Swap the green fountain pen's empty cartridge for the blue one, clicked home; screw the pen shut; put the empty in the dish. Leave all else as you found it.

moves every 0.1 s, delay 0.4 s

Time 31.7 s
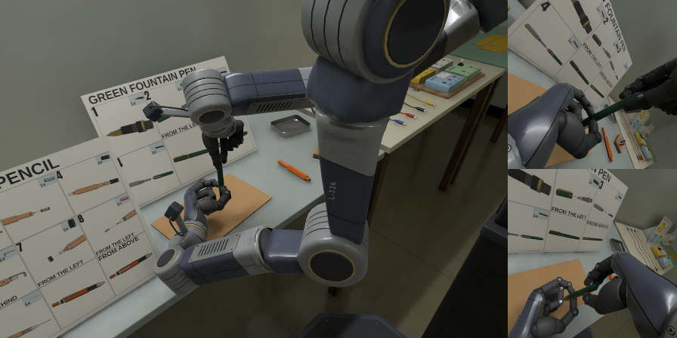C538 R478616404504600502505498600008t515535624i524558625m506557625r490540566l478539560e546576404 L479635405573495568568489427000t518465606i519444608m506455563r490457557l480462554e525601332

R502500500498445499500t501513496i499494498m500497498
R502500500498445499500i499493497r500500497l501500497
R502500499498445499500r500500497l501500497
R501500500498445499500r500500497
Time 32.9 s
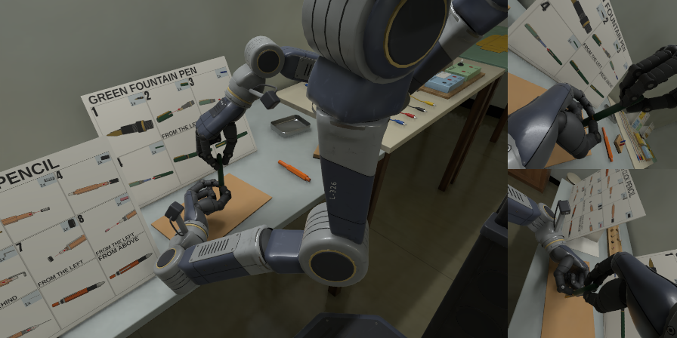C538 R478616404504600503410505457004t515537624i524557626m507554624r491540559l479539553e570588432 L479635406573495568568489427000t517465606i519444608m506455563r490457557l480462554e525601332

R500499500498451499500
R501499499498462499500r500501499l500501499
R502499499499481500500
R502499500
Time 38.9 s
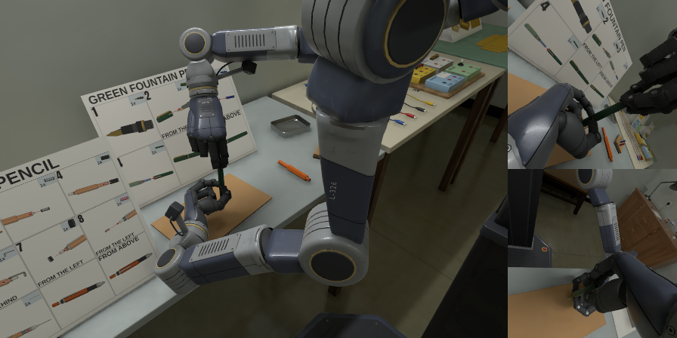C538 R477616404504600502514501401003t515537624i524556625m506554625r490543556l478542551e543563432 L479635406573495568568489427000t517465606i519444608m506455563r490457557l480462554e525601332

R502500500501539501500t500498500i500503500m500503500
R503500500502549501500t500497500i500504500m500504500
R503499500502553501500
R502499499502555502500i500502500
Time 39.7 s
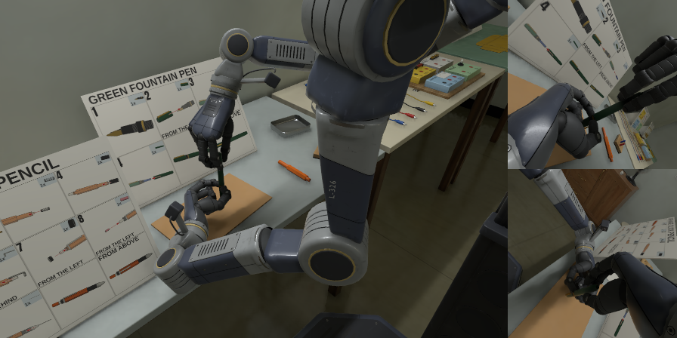C538 R478616404504600503439505421011t514533625i524560626m506559626r490543556l478542551e561578438 L479635406573495568568489427000t518465606i519444608m506455563r490457557l480462554e525601332

R501500499502556501500i499500500r500499504l500499503
R501500499503556501500r500500504l500500502e479496480
R501500500503556501500r500500502
R501499500503556501500r500500502l500500502
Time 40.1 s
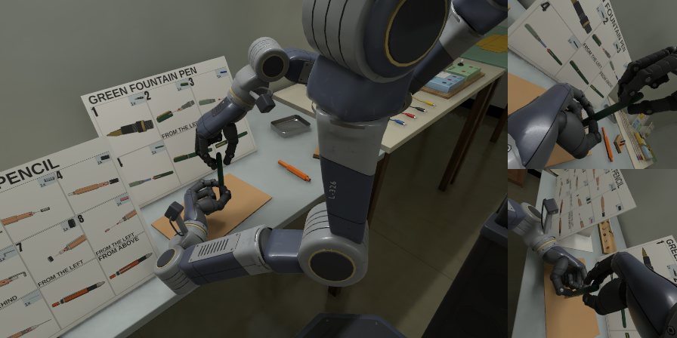C538 R477616404504600501400504503013t515533625i524560626m506561626r490541560l479540555e571589429 L479635405573495568568489427000t518465606i519444608m506455563r490457557l480462554e525601332

R501499499503556500500r500500502l500500502
R501499499503556500500r500500502
R501499499503555500500
R502498498502539500500r500499501l501500501
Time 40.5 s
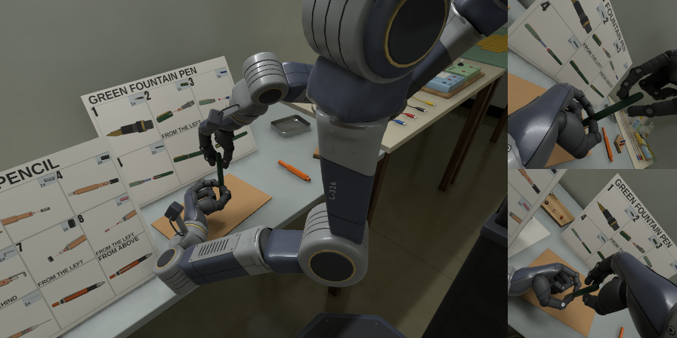C538 R477616404503600501435501576013t515533625i523560626m506561626r490541564l478540557e560586419 L479635406573495568568489427000t518465606i519444608m506455563r490457557l480462554e525601332

R503498498501516500500
Rl501499501
hold
Rt500503500i500498500m500498500
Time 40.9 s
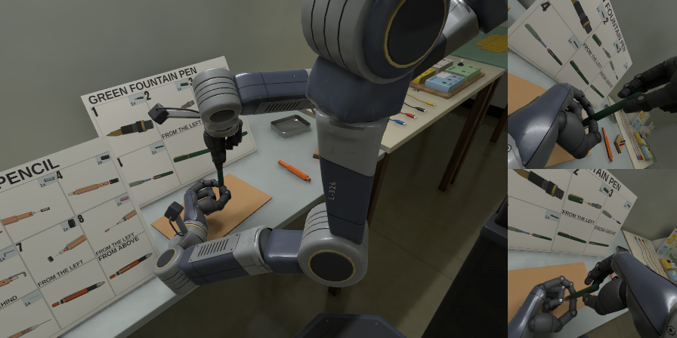C538 R477616404503600502500498600013t515533625i523560626m506561626r490541566l478540559e548578408 L479635405573495568568489427000t518465606i519444608m506455563r490457557l480462554e525601332

Rt500506500i500494500m500494500
hold
R501500500500499500500t500506500i500494500m500494500
R501500501500498500500t501501499i500499499m500494499
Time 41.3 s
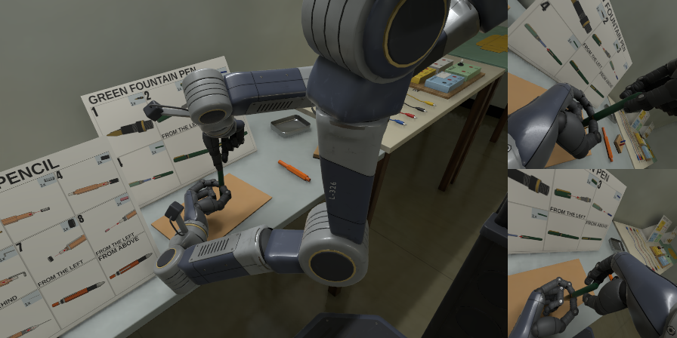C538 R478616404503600502506497600012t515533625i523560626m506561626r490540566l479539560e546575405 L479635406573495568568489427000t518465606i519444608m506455563r490457557l480462554e525601332

R501500501499482500500t501506498i499496498m500498498r500500499
R502500500498461499500t501511496i499494497m500497497r500500497l500500498e523522528
R502500500498448499500t501512496i499494498m500499498
R502499500498445499500t501512496i499493498m500498499r500500497l501500497
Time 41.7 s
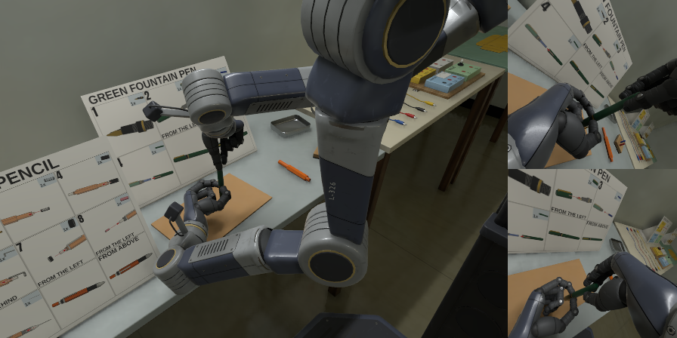C538 R477616404504600502505497600005t514536625i524557627m506554626r490540566l479539560e546575405 L479635405573495568568489427000t518465606i519444608m506455563r490457557l480462554e525601332

R502499500498445499500i498493498m500497499r500500497
R502500499498445499500t501512496i498492497m500496498r500500497l501501497
R501500499498445499500r500500497e527508525
R501500500498445499500r500500497l500500498
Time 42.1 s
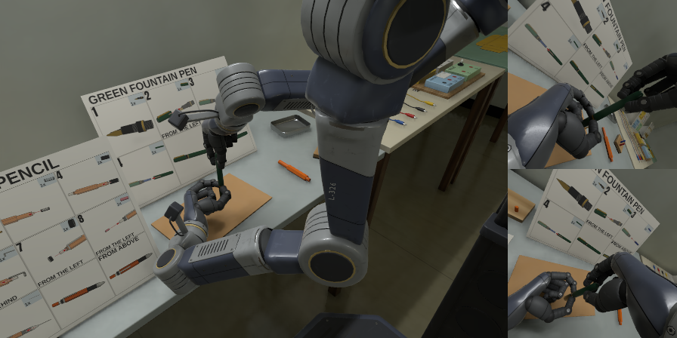C538 R477616404504600502448500586003t515537624i524557626m506554625r490540564l479539558e555583415 L479635406573495568568489427000t518465606i519444608m506455563r490457557l480462554e525601332

R501500501498445499500r500500497l500500498
R501500501497444499500
R501500502497444499500
R501500502497445499500r499501498l500501498
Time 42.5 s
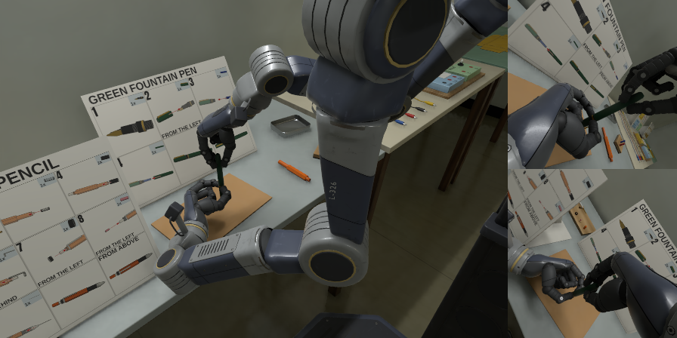C538 R477616404504600502402504520003t515538624i524556626m506554625r490540560l479540555e568589426 L479635405573494568568489427000t517465606i519444608m506455563r490457557l480462554e525601332

R501499501498445498500
R501499500498445498500
R501499500497447498500m500497499r500502499l500501499
R501500500497449498500
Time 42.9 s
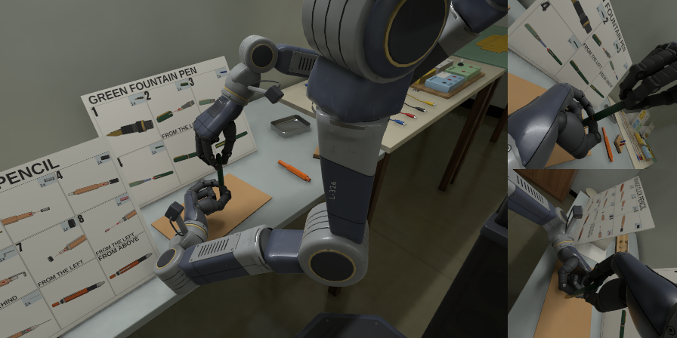C538 R477616404503600503420504441003t515538624i524556626m506554624r491540558l479540553e569585435 L479635406573495568568489427000t517465606i519444608m506455563r490457557l480462554e525601332

R501499499498460499500
R502498499499480500500
Rt501510497i498493498m500498499r500501500
hold
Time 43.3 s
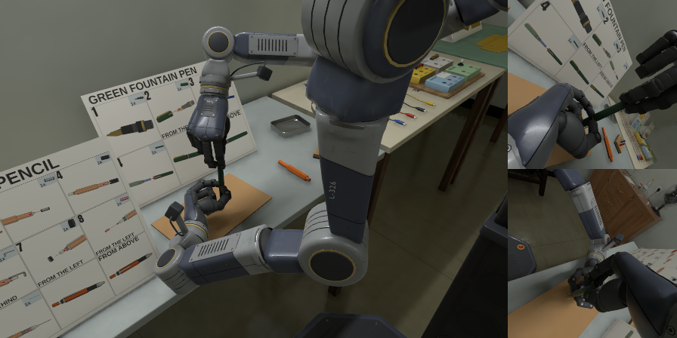C538 R477616404504600503487503401003t515538624i524556626m506554624r490541556l478541551e553571438 L479635406573495568568489427000t517465606i519444608m506455563r490457557l480462554e525601332

Rt501509498m500498500
hold
Rt500507498i499495498m500499500
Rt500503499i499498499
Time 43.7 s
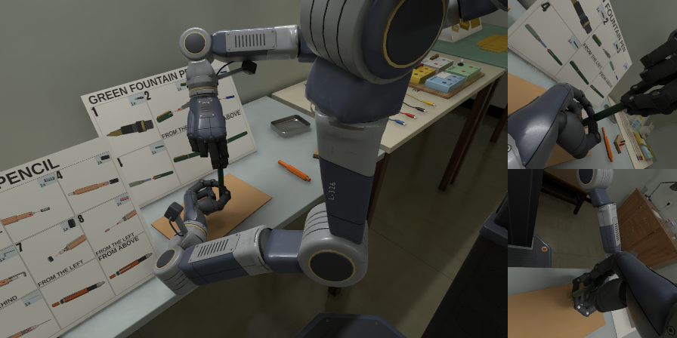C538 R477616404503600502514501401003t515537624i524557626m506554625r490542556l478542551e544563433 L479635405573495568568489427000t517465606i519444608m506455563r490457557l480462554e525601332

R501499500500503500500t500500499i500501500m500501499
R502500500501519500500t500498499i500502500m500502499
R502500500502537501500t500497500i500503500m500504500
R502499501502548502500t500497500i500504500m500504500e542536517
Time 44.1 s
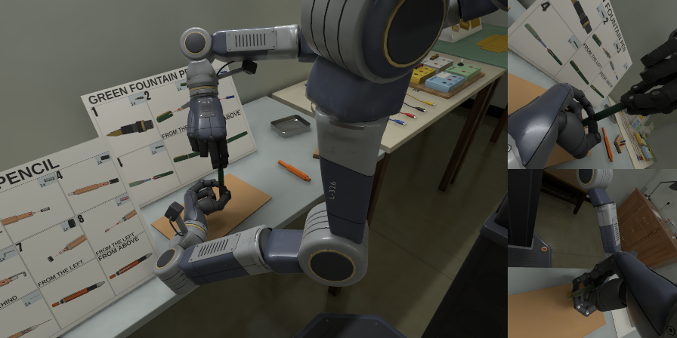C538 R477616404503600502514502401003t515537625i524556626m506554625r490543556l478541551e544563433 L479635405573495568568489427000t517465606i519444608m506455563r490457557l480462554e525601332

R502499500502553502500
R502499498501555502500m500502500r500498502l500499502
R502498497501555502500r500499504l500498505
R502499498502555501500i499499500m500501501r500497505l500499504
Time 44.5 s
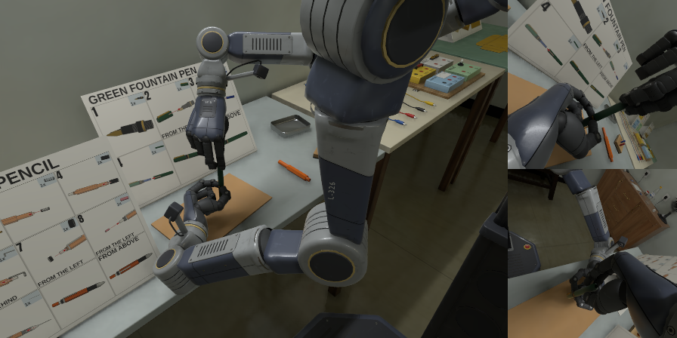C538 R477616404504600503467504406010t514534624i524560626m506558625r490543556l478541551e556574439 L479635406573495568568489427000t517465606i519444608m506455563r490457557l480462554e525601332

R501499499502555501500i499499499r500499506
R500499499502556501500m500501500l500500502
R500500499503556501500r500501503
R501500499503556501500r500500502
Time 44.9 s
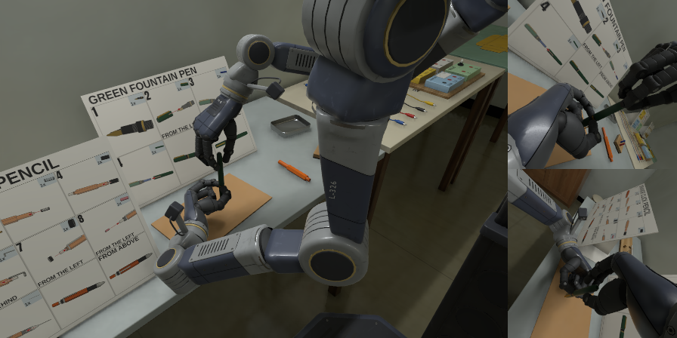C538 R478616404504600502413504451013t514533624i524562626m506560625r490541559l478540554e568584437 L479635406573495568568489427000t517465606i519444608m506455563r490457557l480462554e525601332

R501500499503556501500r500500502l501500502
R500500499503556501500e464484475
R500500499503556500500
R501498500503556500500l500500501
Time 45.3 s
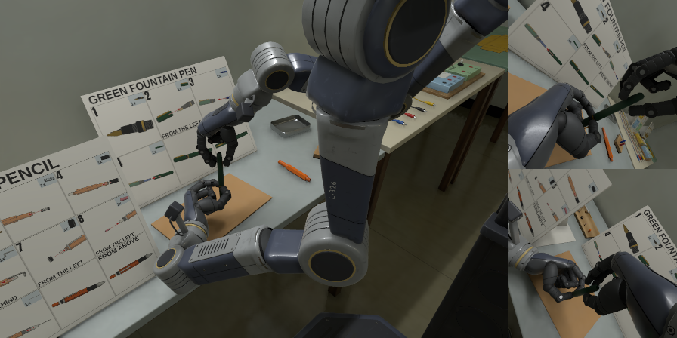C538 R478616404504600501409503541013t514533624i523561625m506561625r490541564l478540557e567589425 L479635406573495568568489427000t517465606i519444608m506455563r490457557l480462554e525601332

R502498500503555500500
R502499499502541500500
R502499498501519500500l500499501
hold
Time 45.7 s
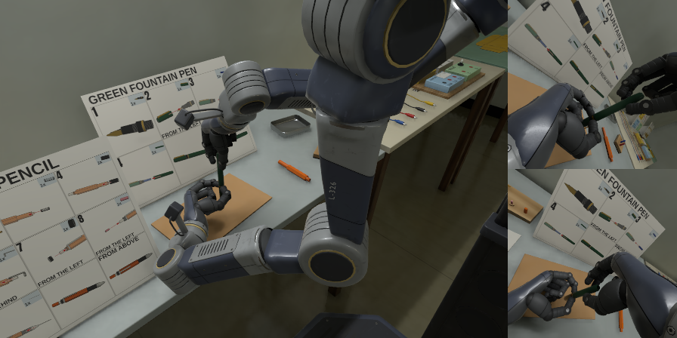C538 R477616404503600501460500592013t514533624i523561625m506561625r490540566l479540558e556584417 L479635406573495568568489427000t517465606i519444608m506455563r490457557l480462554e525601332

hold
Rt501501500
R501499500500499500500t501505500i500496500m500496500
R501499499
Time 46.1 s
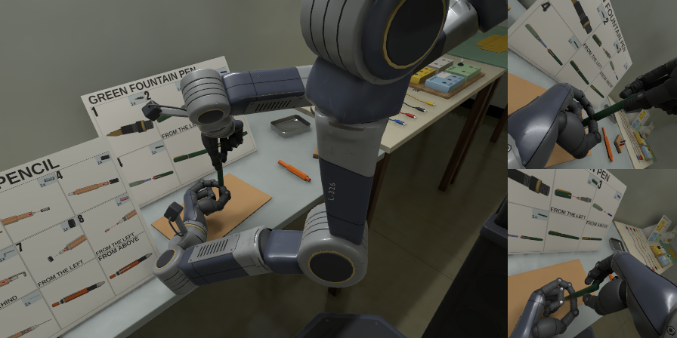C538 R477616404503600502507498600013t514533624i523561625m506561625r490540566l478539559e545575406 L479635405573495568568489427000t517465606i519444608m506455563r490457557l480462554e525601332

R502500499500498500500t500505500i500496500m500496500
R502500500500495500500t499500500i500496500m500501500
R502500501499476500500t500501500i500499500m500499500
R502500501498456499500t500506498i500499499m500498499e526524531
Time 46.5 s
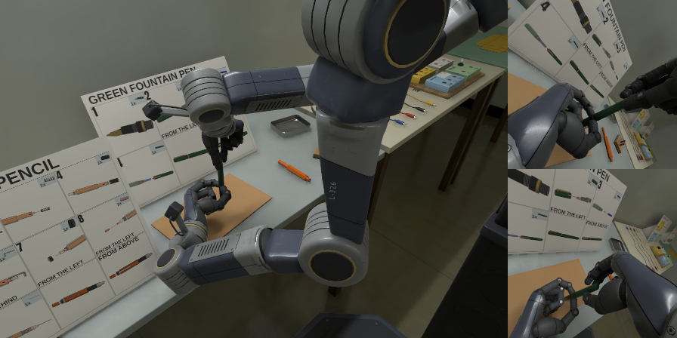C538 R477615404504600502507498600008t515536625i524558625m506558625r490540566l478539560e545575406 L479635405573495568568489427000t517465606i519444608m506455563r490457557l480462554e525601332

R503499501498447499500t501510497i499498499m500495498r500500497l501501498
R503499500498445499500t501513495i499496498m500494497
R502499499498444499500t500511496l501501497
R501500499498444499500i499495498r500500497
